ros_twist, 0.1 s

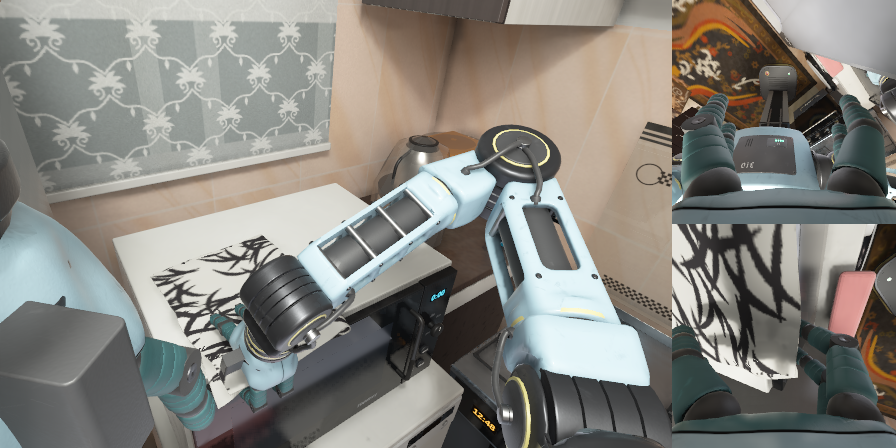R 386 -359 -7, 28 -28 -92, -65 65 -39, 89, tips 19 -92 115, 19 13 131, -19 14 131, -19 -92 115. L 342 -64 282, 0 0 -100, 0 -100 0, 112, tips 19 66 131, 19 -66 131, -19 -66 131, -19 66 131. Camera 254 -27 458, 10 -85 -53, -98 -16 7

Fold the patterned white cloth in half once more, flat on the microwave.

right_twist: {linear: {x: 0.007, y: -0.010, z: 0.064}, angular: {x: 0.03, y: 0.06, z: -0.01}}
right_gripper: {position: 0.089}
right_thumb: {thumb_x: 0.000, thumb_y: 0.000, thumb_z: 0.000}
right_index: {index_x: 0.000, index_y: 0.000, index_z: 0.000}
right_middle: {middle_x: 0.000, middle_y: 0.000, middle_z: 0.000}
right_ring: {ring_x: 0.000, ring_y: 0.000, ring_z: 0.000}
left_twist: {linear: {x: 0.000, y: 0.000, z: 0.000}, angular: {x: 0.00, y: 0.00, z: 0.00}}
left_gripper: {position: 0.112}
left_thumb: {thumb_x: 0.000, thumb_y: 0.000, thumb_z: 0.000}
left_index: {index_x: 0.000, index_y: 0.000, index_z: 0.000}
left_middle: {middle_x: 0.000, middle_y: 0.000, middle_z: 0.000}
left_ring: {ring_x: 0.000, ring_y: 0.000, ring_z: 0.000}
